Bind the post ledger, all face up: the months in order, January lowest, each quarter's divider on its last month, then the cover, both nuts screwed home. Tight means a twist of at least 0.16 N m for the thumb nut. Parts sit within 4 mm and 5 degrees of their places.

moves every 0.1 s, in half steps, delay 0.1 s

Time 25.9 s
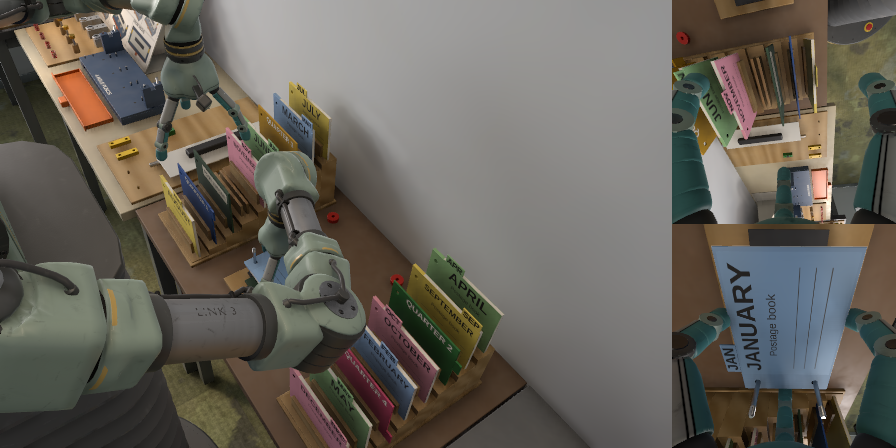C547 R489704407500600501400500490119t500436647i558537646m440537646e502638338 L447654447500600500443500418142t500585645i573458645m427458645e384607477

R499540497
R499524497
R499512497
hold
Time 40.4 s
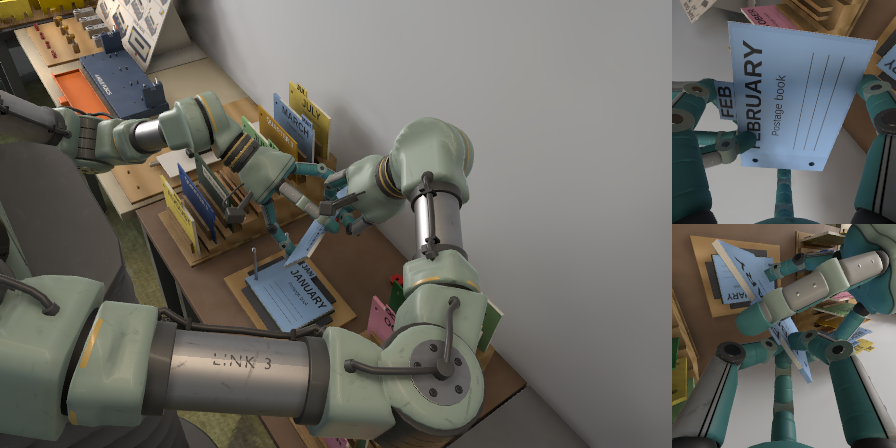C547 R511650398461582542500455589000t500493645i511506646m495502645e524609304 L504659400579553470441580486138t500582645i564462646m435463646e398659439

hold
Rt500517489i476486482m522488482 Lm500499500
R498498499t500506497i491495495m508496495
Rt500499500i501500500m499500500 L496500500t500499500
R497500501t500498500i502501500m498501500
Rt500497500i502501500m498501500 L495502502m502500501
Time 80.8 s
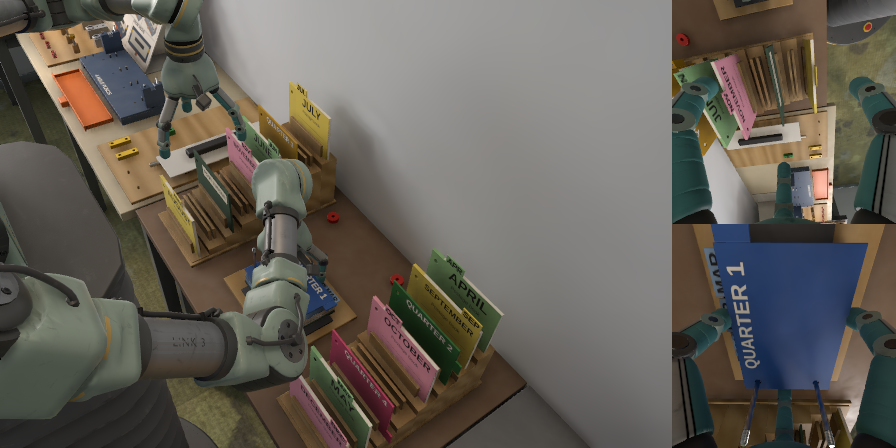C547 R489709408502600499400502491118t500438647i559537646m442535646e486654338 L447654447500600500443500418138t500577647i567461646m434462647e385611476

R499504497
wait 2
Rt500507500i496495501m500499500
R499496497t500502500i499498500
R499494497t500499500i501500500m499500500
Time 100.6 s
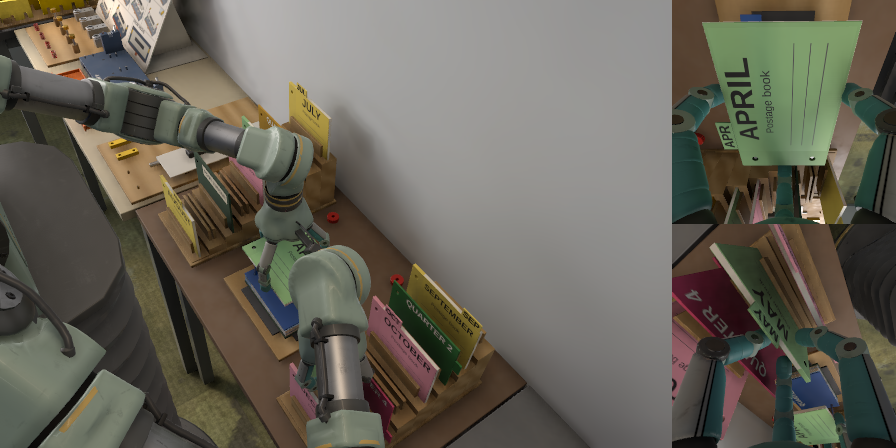C547 R510688350507600505409504541028t500478646i519511646m481511646e507638277 L488692407499600501457501410120t500566646i557465646m439466646e426641439

L496496500
Rt500502500i498499500m502499500
Rt500505500i496498500m504498500 L497508501
L497524501
Rt500505500i496498500m504498500 L497550501
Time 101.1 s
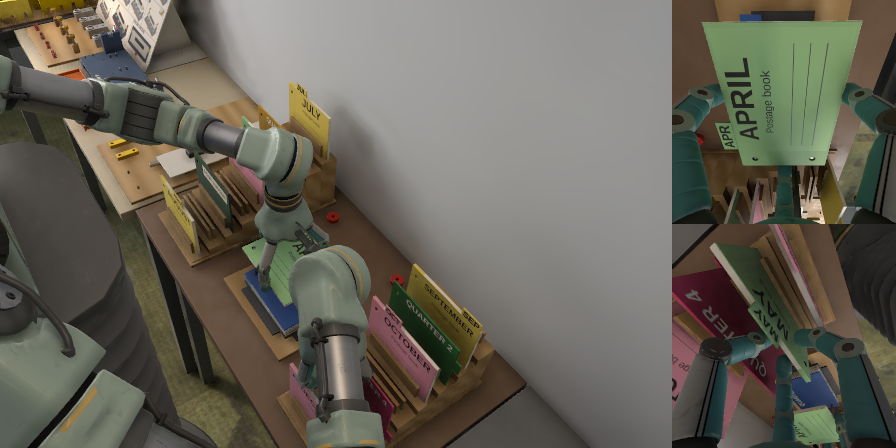C547 R510688350507600505409504541023t500481647i517510646m483510646e507638277 L488693407500600501457501410120t500566646i557465646m439466646e426641439

Rt500505500i496498500m504498500 L496572500
Rt500505500i496498500m504498500 L496580500e483548462
Rt500505500i496497500m504497500 L496576500
Rt500505500i496497500m504497500 L497556501
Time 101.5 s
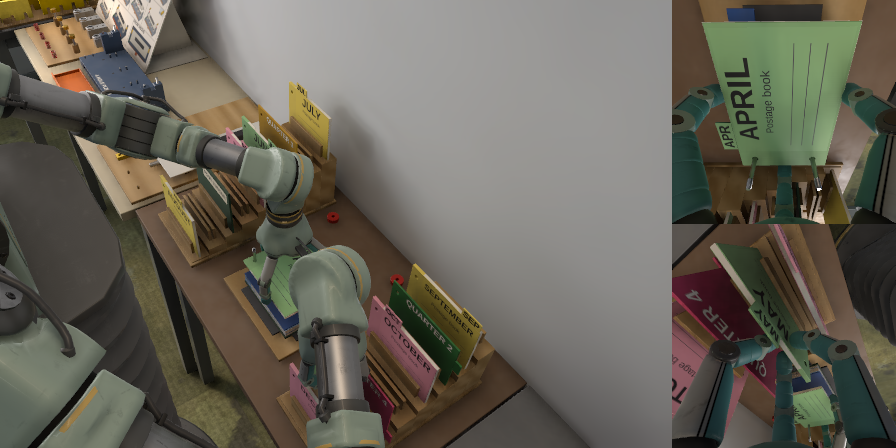C547 R511688350507600505409504541012t500487647i512508647m487508647e507638277 L488703407499600501457500410120t500566646i557465646m439466646e424646435

Rt500499500i500499500m504497500 L497536501
Rt500499500m505497500
Ri500500499m505498499 L498506499501500498500
Rm506497499
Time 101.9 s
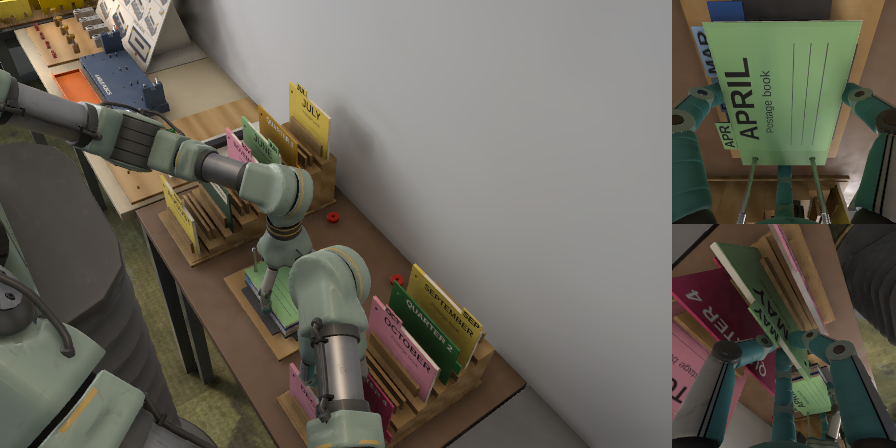C547 R510688350507600505409504541009t500487647i513507647m491505647e507638277 L488709407499600501457500410120t500566646i557465646m439466646e422650432

Rt500504498i495497497m505498497
Rt500514493i482490490m516491489
Rt500522486i472484479m526486478
Rt500523484i468483474m529485473
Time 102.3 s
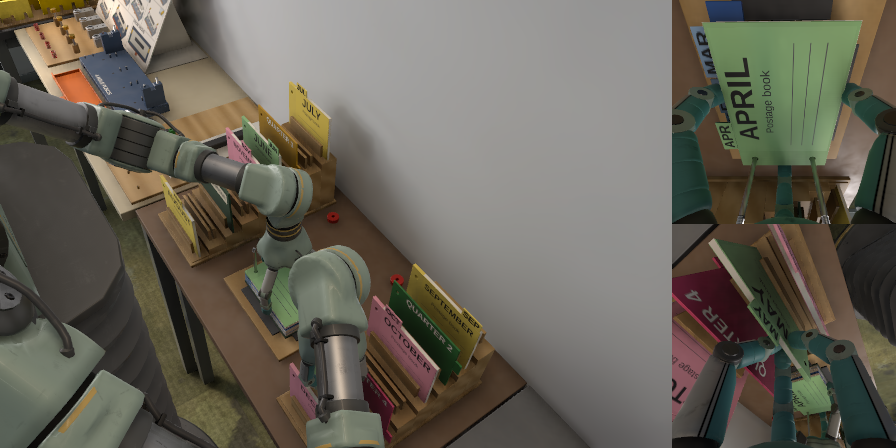C547 R510688350507600505409504541003t500491645i512506646m494502645e507639277 L488709407500600501457501410119t500566646i557464646m439466646e422650432

Rt500522485i469483475m529485474
Rm528486476
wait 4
R497482501 Lt500495501i497503501m501500501
R496466503 Lt500499500i499501500m501500500
R494434508 L497494501t500501500i501499500m499500500
R488406514e540446527 L497484501t500503500i502499500m498499500
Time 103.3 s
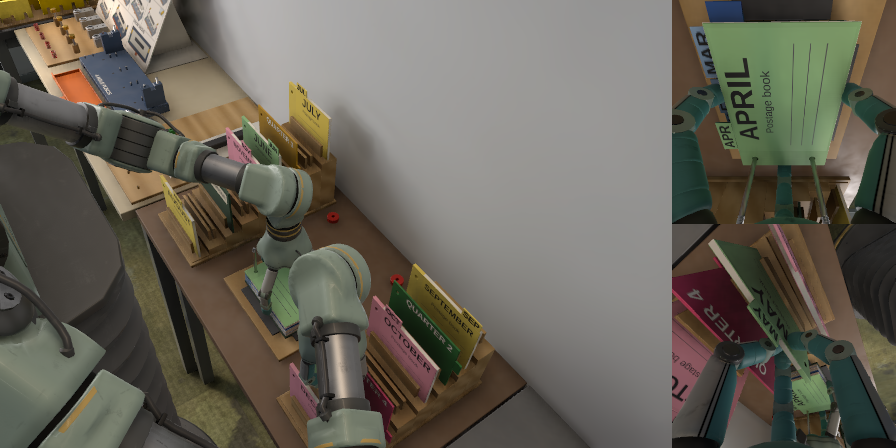C547 R510687350507600505409504542001t500493644i511505646m495502645e508638277 L488710407500600501457501410121t500566646i558464646m438465646e422650432

R479376530 L497456501t500504500i503498500m497499500
R469360545500502500500 L497422501t500507500i506498500m495497500
R463360566502508505500m528485475 L495384502500504496500t500512501i512495500m490494499
R464372585501516512500 L488358505502508492500t500513499i512495499m491494499
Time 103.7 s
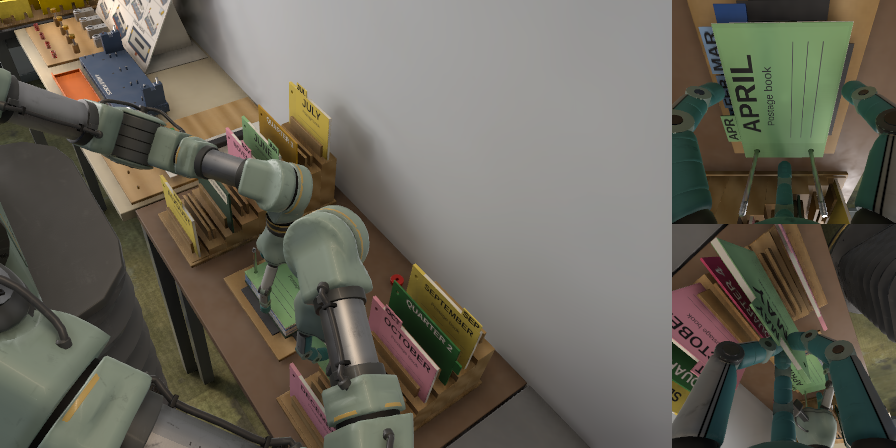C547 R508671353507600505409504542001t500493644i511506646m495501645e515627283 L488705407500600501457501410129t500571646i561462646m435463646e423648433

R477402605505530522500e534432611 L476358517504518482500
R491430621506544532500e518462607 L463372526507528472500t500504498
R504458623509554540500e503494593 L448394537508540462500
R512472615512562544500e495510573 L441408542511550452500
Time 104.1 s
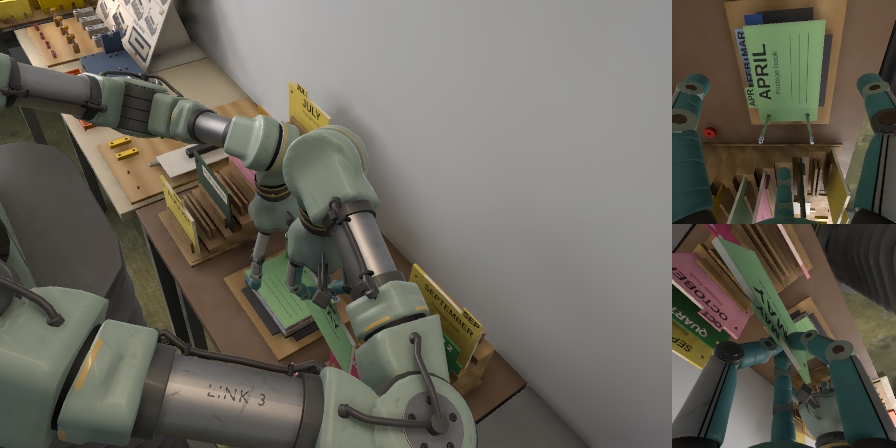C547 R505655367499600507415496552001t500493644i511506646m495501645e522615298 L486685409508600503451506413142t500584645i573457645m426458645e423639444

R517482596512564544500 L443416539511556447500
R519486579514566545500 L453418528512556444500e387534538
R521490566513566546500 L474414507512556444500e410536520
R523490558513566546500 L498410486513556442500
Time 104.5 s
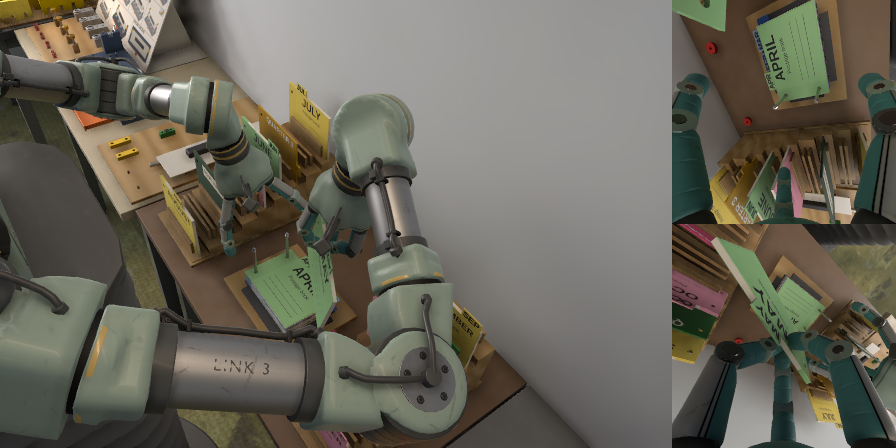C547 R506652384480597516440475576001t500493644i511506646m495501645e522616308 L479672415534594502434525429142t500584645i573457645m426458645e407641454

R523490556513566546500 L518406469513558442500
R523492552512562544500 L532406458513556442500
R518494545511554537500 L542422456512556444500
R514494536508542529500 L553444457511554445500
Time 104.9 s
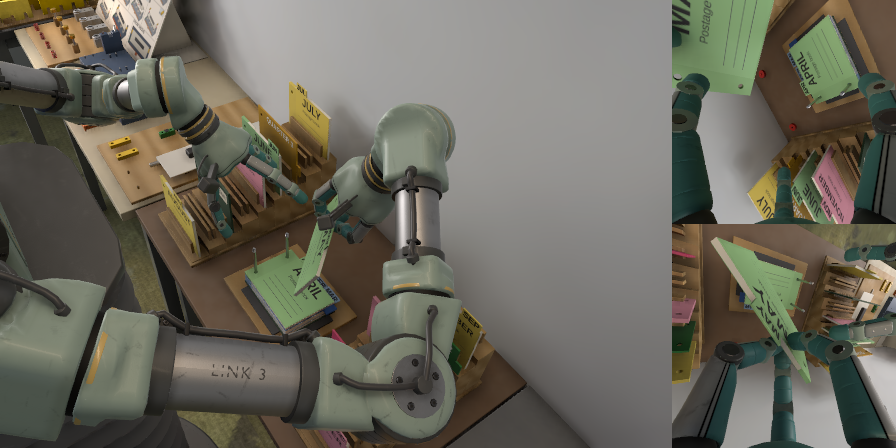C547 R510650393465588531476460588001t500493644i511506646m495501645e520620309 L481658412560580493428550453142t500585645i573457645m426457645e398645454

R507494521506528519500 L562476461512550448500
L567500469511544452500
R498496504 L559514476510536462500
L546516483507526472500
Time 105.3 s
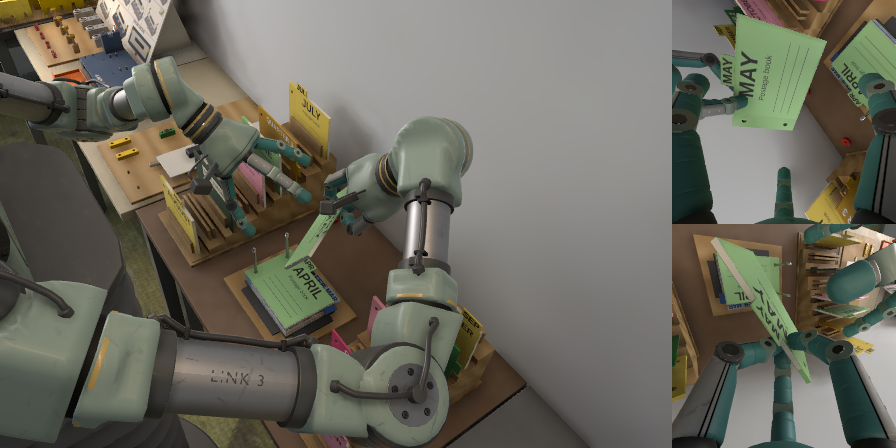C547 R511650398461582541499455589001t500493644i511506646m495501645e519622309 L490652405575562479434571475142t500585645i573457645m426457645e395652449

L528510489504516482500
L514504494
hold
hold
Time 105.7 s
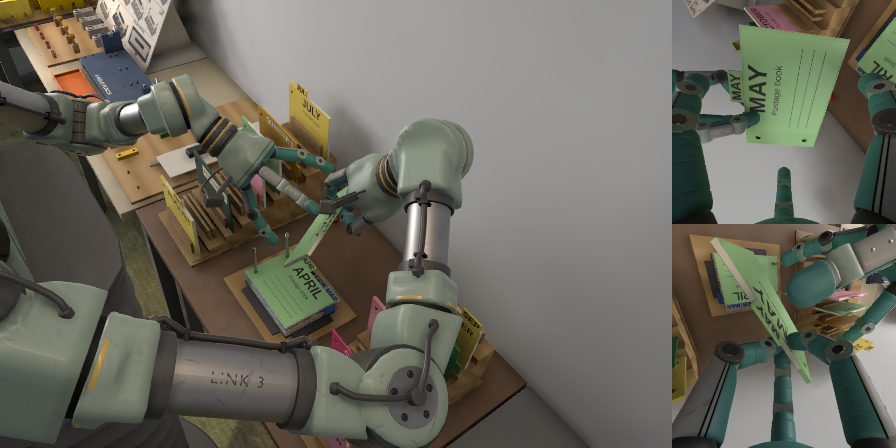C547 R511650399461582542500454589001t500493644i511506646m495501645e519623308 L497654403580554471441579485142t500585645i573457645m426457645e394655446

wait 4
R499498497
R497498496
hold
hold
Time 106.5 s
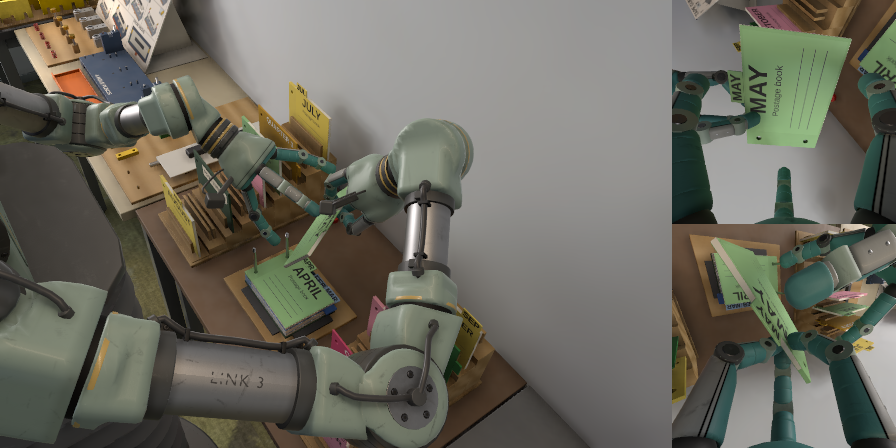C547 R512650398461582542500454589001t500493644i511506646m495501645e519623308 L497654403580553471442580485142t500585645i573457645m426457645e394656446

hold
hold
L506504496500502500500e507504490
L518510491500506500500
L529518486
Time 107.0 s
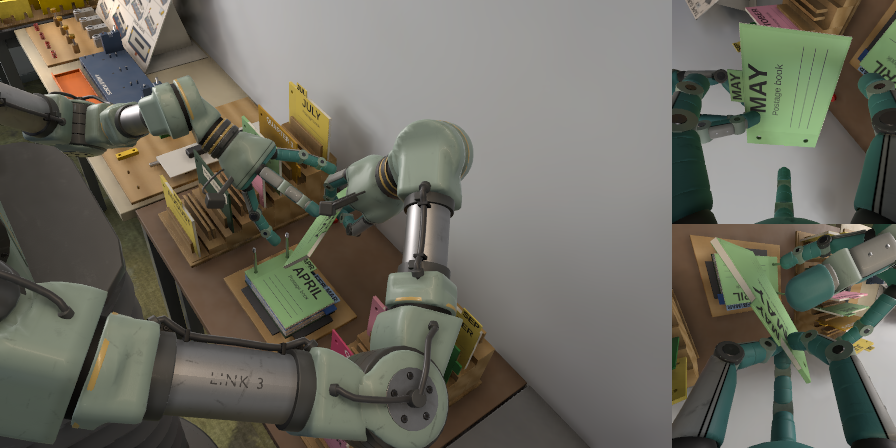C547 R511650398461582542500454589001t500493644i511506646m495501645e519623308 L497654402580553471441580485142t500585645i573457645m426457645e394656446

L537522485501506498500
L534520486
L526516488
L515508492
